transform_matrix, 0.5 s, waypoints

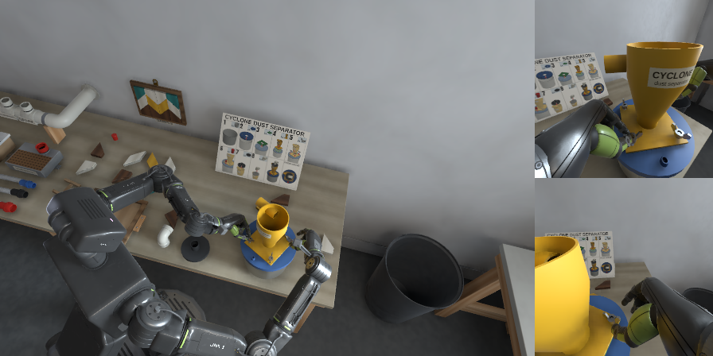R 588 -275 212, -7 62 -79, 98 20 7, 22, tips 15 21 124, 15 73 125, 6 43 74, -10 40 66, -21 40 59. L 464 -140 199, 23 -55 -80, -96 -26 -10, 0, tips 16 -40 124, 16 -53 126, 7 -45 62, -10 -43 56, -22 -42 51. Base. Camera 71 -547 1314, 46 40 -80, 73 -68 7
right matrix: -0.200 0.977 -0.070 0.588 0.763 0.200 0.615 -0.275 0.615 0.070 -0.785 0.212; gripper: 0.022; thumb: 0.015 0.021 0.124; index: 0.015 0.073 0.125; middle: 0.006 0.043 0.074; ring: -0.010 0.040 0.066; little: -0.021 0.040 0.059
left matrix: 0.153 -0.961 0.231 0.464 -0.792 -0.259 -0.553 -0.140 0.591 -0.099 -0.801 0.199; gripper: 0.000; thumb: 0.016 -0.040 0.124; index: 0.016 -0.053 0.126; middle: 0.007 -0.045 0.062; ring: -0.010 -0.043 0.056; little: -0.022 -0.042 0.051
base: 0.000 0.000 0.000

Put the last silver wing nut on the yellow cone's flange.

right matrix: -0.200 0.977 -0.070 0.588 0.764 0.200 0.614 -0.275 0.614 0.069 -0.786 0.213; thumb: 0.015 0.020 0.124; index: 0.015 0.073 0.126; middle: 0.006 0.043 0.073; ring: -0.010 0.041 0.066
left matrix: 0.147 -0.963 0.228 0.465 -0.796 -0.251 -0.551 -0.140 0.588 -0.100 -0.803 0.193; gripper: 0.001; thumb: 0.019 -0.059 0.116; index: 0.020 -0.033 0.116; middle: 0.007 -0.045 0.063; little: -0.021 -0.042 0.050
base: 0.000 0.000 0.001
